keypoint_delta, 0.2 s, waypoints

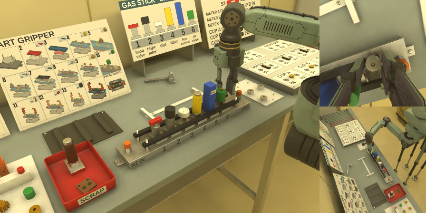R 209 450 788, 0 100 0, 97 0 25, 28. Base. Camera 526, -2 55 84, 100 4 0

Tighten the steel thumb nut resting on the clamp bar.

R500500500513500501487500500 B500500500
